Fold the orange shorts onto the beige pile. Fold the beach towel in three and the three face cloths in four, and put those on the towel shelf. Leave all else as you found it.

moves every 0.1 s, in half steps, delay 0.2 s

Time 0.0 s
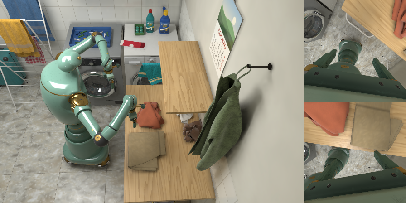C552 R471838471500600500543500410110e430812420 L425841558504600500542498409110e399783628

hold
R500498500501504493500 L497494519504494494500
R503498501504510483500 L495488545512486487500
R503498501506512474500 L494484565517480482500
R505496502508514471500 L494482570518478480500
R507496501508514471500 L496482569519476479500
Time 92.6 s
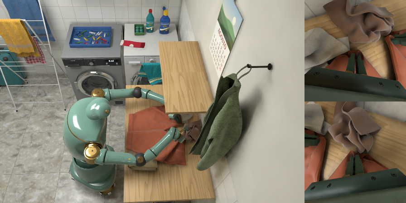C552 R567894469538587532565499424005e489859409 L563893500543585469444498417020e481858551

hold
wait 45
R499494498502500499503 L497494499500500500506
R501476497 L498478501499500498500
R501458497503500497503 L502460504498500496500
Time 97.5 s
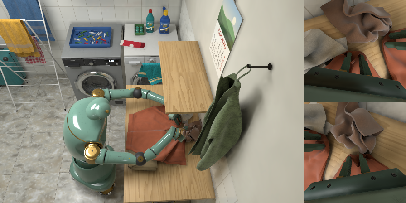C552 R567894470538587532565499424024e489859409 L563893499542585469443498418024e481857550

R501446497 L502450506498500494500
R497446493503500497505 L498448505498502494505
R479454485503502497500 L477458518
R460460475503502497505 L455464533497504497505
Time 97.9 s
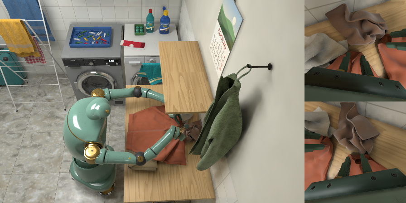C552 R567887470540585533565500424030e489855409 L563886500544584468444499417030e481855551

R448464474503502497500 L447468544497504497500
R447464476503504497505 L444470547497506497505
R447466476503504497500 L445472544497506497500
R445464477502502499504 L445472544497506499504
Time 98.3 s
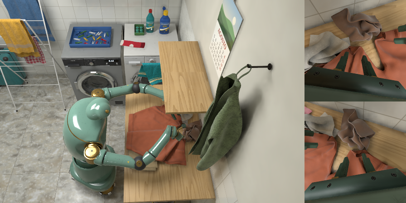C552 R559877465543583535563499423045e487854395 L555877507546582465441499419045e475854567

R429462490497506508500 L441474552503508503500
R413460503492510516504 L437476558508510510504
R404460514489510520500 L434476562512512513500
R402458514488510522505 L434476562512512513504
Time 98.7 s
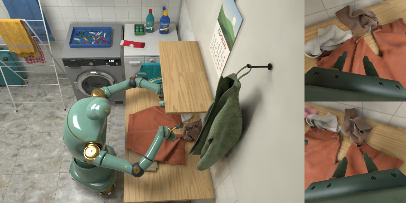C552 R548870461544583534561500421049e485851388 L544872516546581463438499422049e470854577

R402460514488512524500 L434478562512512513500
R400462515486512523504 L436476565512512513504
R399462513486512523500 L435476568512512514500
R400460509488510522504 L433478569512512514504
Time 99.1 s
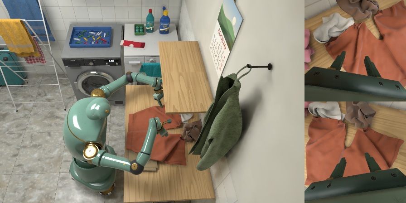C552 R528862464534591524554502416058e484837388 L531867529536587466432500427057e462849586

R400460509488510524500 L432478567512512513500
R403460512488512522504 L433476564512512513505
R404460514488512522500 L434476566512512514500
R411462510488510522500 L439478562512512513500
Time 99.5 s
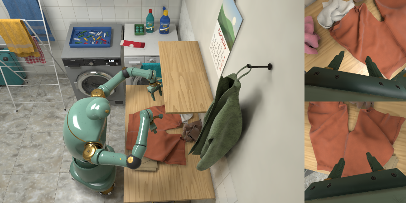C552 R507854465521597513547501412066e479821391 L517862543526592471426500433065e453844595

R444476506491508515500 L460486540508508508500
R477490503
hold
R499500498501500502500
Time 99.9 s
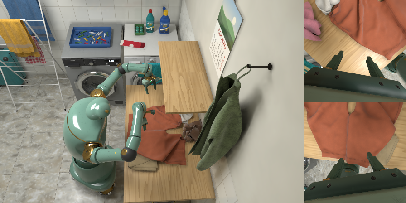C552 R490847467509599503540499408070e473807395 L505858555518595476421499439070e445840600

R495500504501500502495 L500500500500498500495
R488512524500502500500 L513510499497488497500
R482528546500506500495 L524524496495476493495
R476538557500508500500 L532532498494468492500
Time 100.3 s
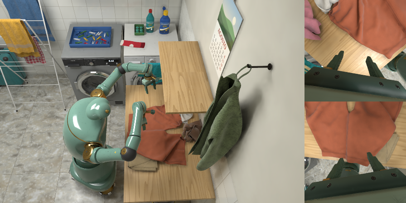C552 R490847468508600503539500408065e473807396 L505858555517596476421499439065e445839600

R472538557502508499495 L532528498494468492495
R469538556502508499500e515512548 L533528495494470490500
R472538557500508500495 L533530495494470490495
R472538559500508500500 L533532497494468492500
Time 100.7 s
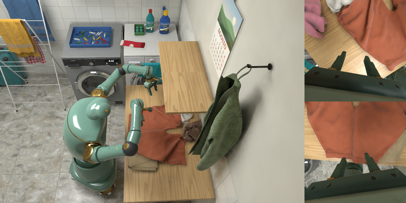C552 R485854478508600503535500406055e475807405 L511864554526594477435500424055e446843600

R472538559502506499495 L532530498494468492495
R473538556502506499500 L531530496495470489500
R475538556502508499495 L531530496495470489495
R476540557502508499500 L531530496494468490500
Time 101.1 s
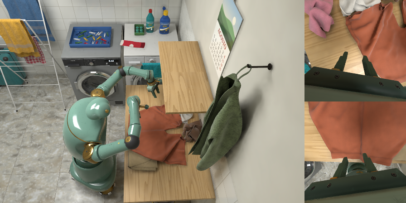C552 R479863492509600502529499404045e477810419 L520872553538591481457500410045e447848600

R476540557502508499500 L536528498494468492500
R475546556501512502500 L554530495497468493500
R475552554501514502500 L573530494500468494500
R477554549502514499500e497526555 L584534494500468496500
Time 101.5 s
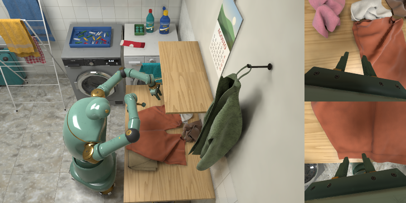C552 R474871503509600502524500403040e477812429 L526878552547588487476499403040e448851599

R477554549502516499500e496530554 L584534494500470496500
R477554549502516499500 L583532492500470496500
R479550543502514499500 L574528491500470496500
R485532528502508499500 L546516492500480496500
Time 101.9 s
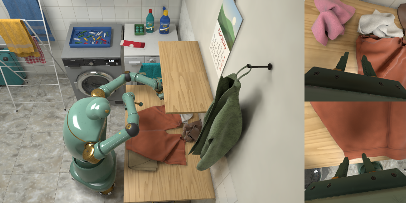C552 R469883514508600501513499401040e475817441 L544885550551586498499498400040e459853590

L517504495
hold
hold
hold
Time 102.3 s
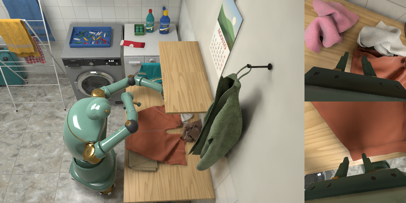C552 R466890520509600500506500400040e474820448 L555889549552585506513498401040e467855581

hold
R500510500 L497508497
R500524500500500500503 L495518493
R500530500 L494524492
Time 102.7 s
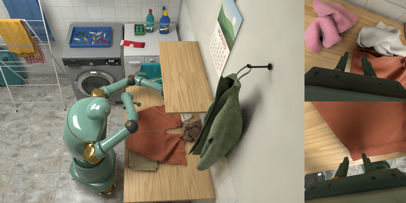C552 R467890520509600501506500400040e474820448 L555889549553585506513499401040e467855581

R500528500500500500495 L494522492
R499526498 L494520492
R499524498 L495520493
R499514498 L498512494
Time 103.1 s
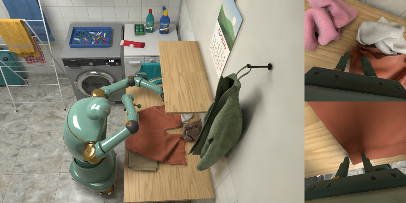C552 R467896520508600501506500400038e475823449 L554894547553585506513499401040e466857582

L499504498
hold
hold
hold
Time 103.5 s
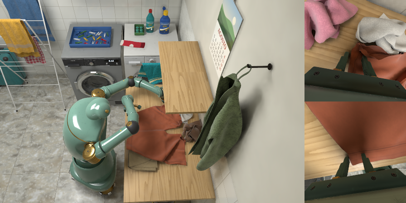C552 R467898520509600501506500400038e475825449 L553896547553585506513498401040e466858582

hold
R500502500500500500492 L499502498501500502493
hold
L500502500
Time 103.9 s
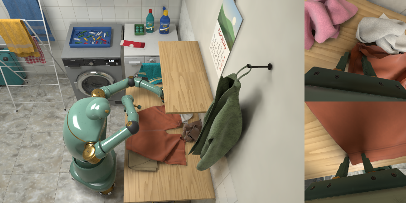C552 R467898520509600501506500400036e475825449 L553896547553585505513498401040e466858582

hold
hold
R500502500500500500494 L500502500500500500490
L501502502500500500490
L499502503500500500503
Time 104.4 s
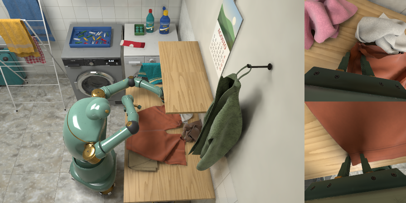C552 R467898520509600500506500400024e475825449 L553896546552585505513498401023e466858582

hold
hold
R500502500502500499493 L500502500503500501490
L500502500503500501490
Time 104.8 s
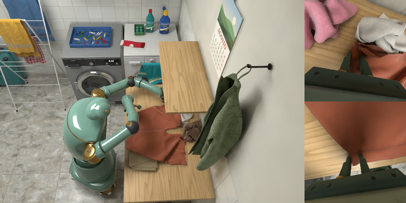C552 R467898520509600500506500400024e475825449 L553896546553585505513498401026e466858582

hold
L499502503500500500503
R500502500500502500494 L499502503500500500495
hold
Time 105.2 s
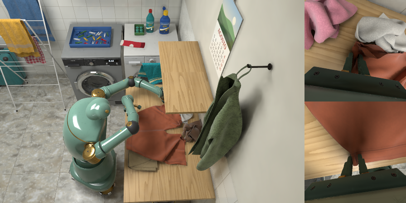C552 R467898520509600501506500400017e475825449 L553896546552585506513499401017e466858581

R498504501500500500500
hold
hold
R500502500500500500495 L501502502500500500496
hold
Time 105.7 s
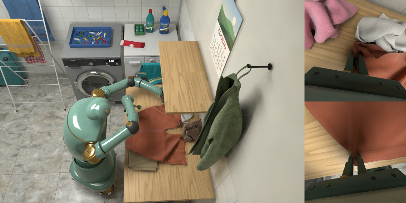C552 R467898520509600500506500400012e475825449 L553896546553585505513499401012e466858582

hold
L500502500501500502495
hold
hold
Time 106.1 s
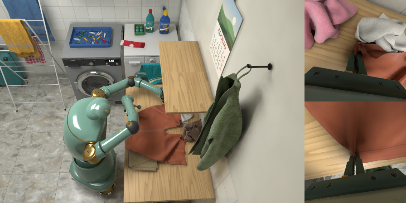C552 R467898520509600500506500400006e475825449 L553896546553585505513498401007e466858582

hold
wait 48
R499486498 L500486496
R498468494 L500470489
R497456493 L499458483e506470493
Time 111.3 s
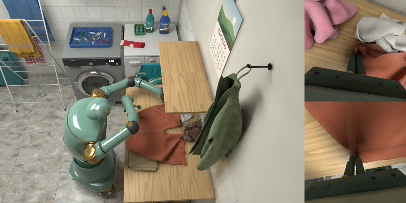C552 R467898520509600500506500400006e475824449 L553896546552585506513499401003e467858581

R497454493 L497456482e507472491
R497456493 L498458484
R497460493 L498464486
R498476494 L500476489
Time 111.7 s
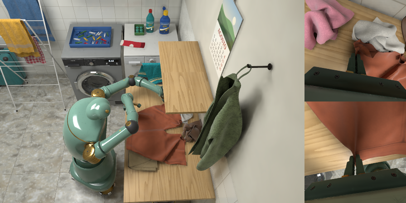C552 R467890518509600501506500400006e474820447 L553889543552585506513499401003e468854580

hold
hold
hold
hold
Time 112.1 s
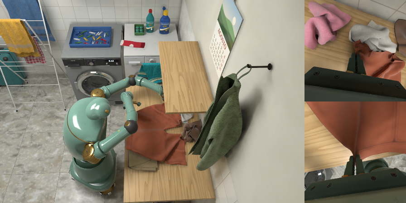C552 R467885517509600501506500400006e473817445 L553884541552585506513499401003e469851578

hold
R497486493504500498500 L499476483501502491500
R498474486507500497500 L500454463502506484500
R496466480508498494500 L500442452501508482500
R496466480507498495500 L499442451501508480500
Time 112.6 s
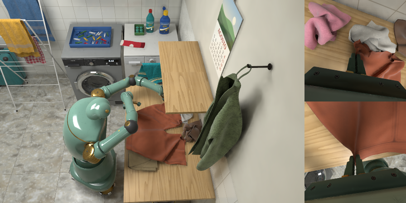C552 R467884517509600501506501400006e473816444 L554883540554584505512499401003e469851578

R495466483507500497500 L499444451501508480500
R494468481507500497500 L499446451501508482500
R497472477509498496500 L501454445500510485500
R496476476510498498500 L504462440501512487500
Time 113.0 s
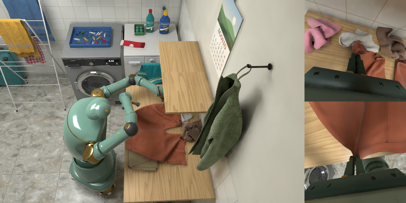C552 R466877513512599507507507400006e474811437 L554871530565576503506499400003e470848577

R496478476510498498500e509498459 L502468436500514489500
R496478476510498498500 L499466435500514489500
R496478476512498497500 L498464436498514490500
R495480478510498498500 L497468441498512490500
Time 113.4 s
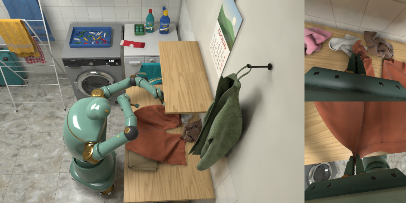C552 R466872509514598515508514401006e475809429 L555863518572569498498499400003e473845572

R497486486506500498500 L499480461
hold
R498498501500500500500
hold
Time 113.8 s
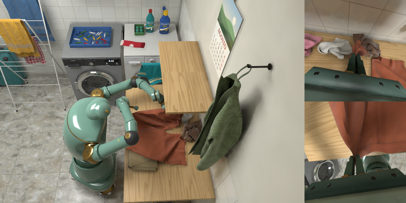C552 R465868504516596522509520403006e476808421 L555857506576565492490499400003e475843567

hold
hold
B500496500
B500486500
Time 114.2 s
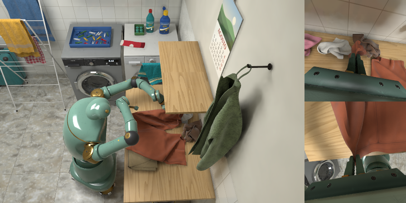C552 R465868504516596522509520403006e476808421 L555857506576565491490498401003e475843567

B500472500
B500458500
L498498494502500499500 B500447501
L498498496 B500442501
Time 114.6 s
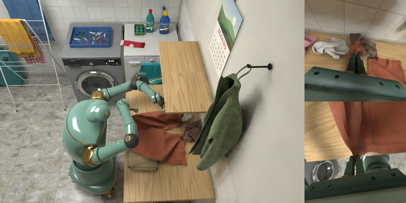C552 R466868497516596521509520402006e476808415 L555857499576565491490498401003e475844561

B500441501
B500444500
B500452500
B500464500
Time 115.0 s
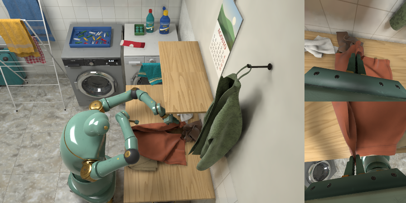C552 R467868472516596522510520403006e477808392 L556857474576565492490499400003e476843537

B500479500
hold
hold
hold
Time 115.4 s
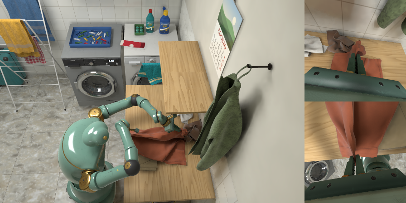C552 R468868459516596522510521403006e478808376 L557857461576565492490499400003e477843521

hold
hold
hold
R497506493509498501500 L500508478503502501500
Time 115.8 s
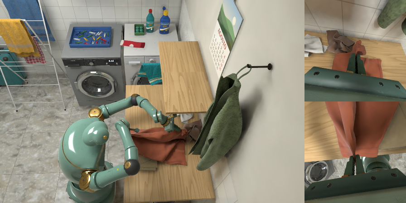C552 R468868459516596522510520403006e478808376 L557857461576565492490499400003e477843521

R495514483515498500500 L501518454505502502500
R494516474518498501500 L501524439508502503500
R493514477520496501500 L497524441508502503500
R492514480520496501500 L497522445508502503500
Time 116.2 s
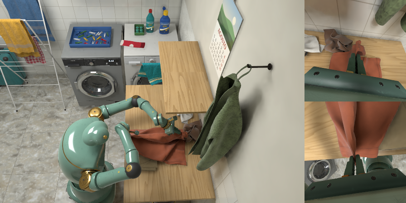C552 R467870457515595529510527404006e480811372 L558860456575566493490501401003e479844518

R493514477518498501500 L499522444508502503500
R494516474518498501500 L499520444508502503500
R493516477518496501500 L499522446508502503500
R495518483518496501500 L501530450508502503500
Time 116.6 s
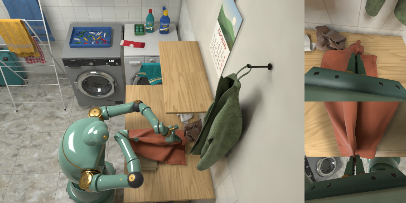C552 R466873453514590542512540409006e484817361 L558865444573568496488507401003e482844507

R495518487515498500500 L501540456509500505500
R493520488515498500500 L502544458511498506500
R493520488515496500500 L500542457511498506500
R492518486516496502500 L500542457511498506500
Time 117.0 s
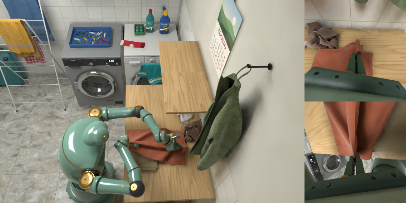C552 R465877449512584553514551415006e486826352 L558873434570571500488512402003e484845495

R493516488513498501500 L501542461509498505500
R494510492509498501500 L500526474
L501506491502500499500
hold
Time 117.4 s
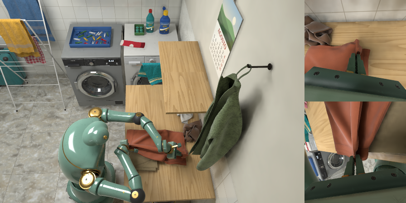C552 R464881446511578562515561422006e486837343 L559882425566574507489519402003e484848481

hold
hold
R497506497499500507500 L498504496498502501500
R496514495499500513500 L499508492496504502500
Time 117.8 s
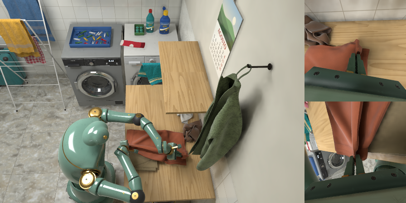C552 R464881447510577562515561422006e486837343 L559882425566574507489519403003e484848480

R497516493501500517500 L501510491494504500500
R499514492500500515520 L501510491494504500500
R498508496499500509500 L500506496
hold
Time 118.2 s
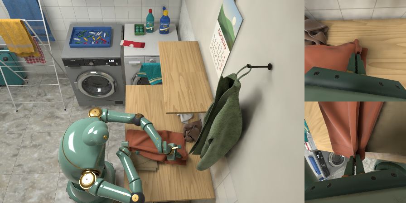C552 R464883445503578562509562422009e486840341 L559884423566575503487516402003e484849480

hold
R498498496500500500503
R498484484497500503500
R499470470496500506503
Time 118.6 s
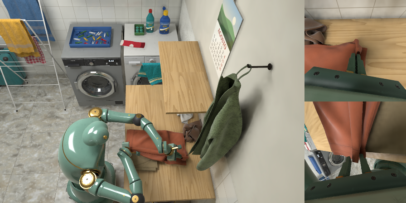C552 R464884445501579562508562422029e486842340 L559885423566575502486515402003e484850481

R500462463496500506500
R501462461494498507506 L499500498
R505464450490496502500 L501508491505498502500
R509466438486494497506 L499516483510494504500
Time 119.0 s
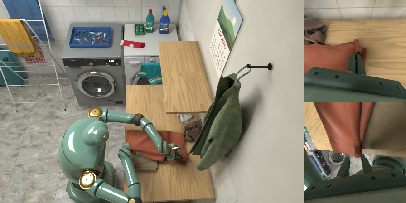C552 R464877437498581559505559420038e481837332 L559885423566575502486515402003e484850481

R507468428482492494500 L499520477512494504500
R508468430482492494506 L500520478512494504500
R511470433482492494500 L501522480512492504500
R512472435482492494500 L499520481510492504500
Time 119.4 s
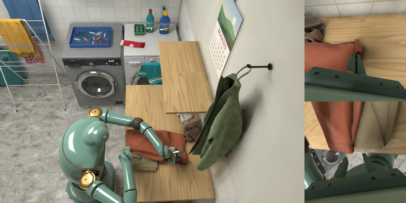C552 R466871425498586552510551415050e476833324 L559889419563577510489522403003e483850472

R506482456488496496500 L498512486507496501500
hold
hold
hold
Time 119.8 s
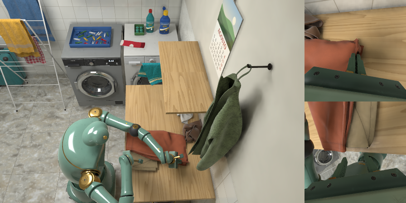C552 R468867414499590544515543411050e469829317 L559892416561577518493528404003e479851459

hold
hold
L498498501500500500523
hold
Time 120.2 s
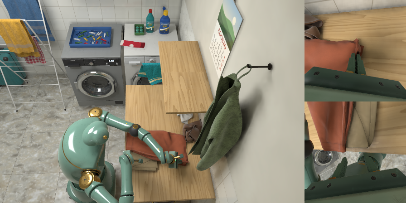C552 R468867414499590543515543411050e469829318 L559892416561577517492527404003e479851459

hold
hold
R503494490497494497503 L499492498
R510486472492486492500 L498478494497502499500
